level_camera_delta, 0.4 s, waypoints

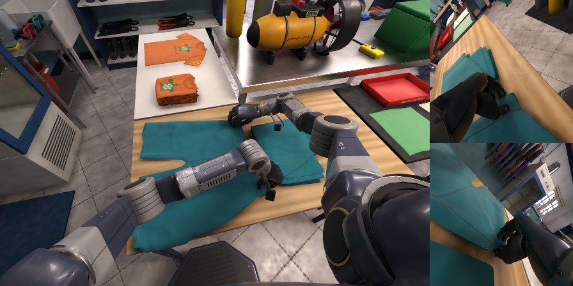R 91 618 555, -44 88 17, -90 -43 -10, 21, tips 15 29 124, 21 64 126, 4 65 125, -13 65 122, -28 67 109. L 179 622 252, -14 99 -3, -96 -15 -22, 21, tips 15 -29 125, 21 -65 125, 4 -64 125, -12 -65 121, -27 -67 109. Base. Camera 1441, 0 81 59, 100 1 0

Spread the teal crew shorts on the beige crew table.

R519488504500500500504t500498501i500502500m500502500r500503500l500503500 L510489503500500500506t500502500i500499501m499492502r500498500l500498500 B500500500
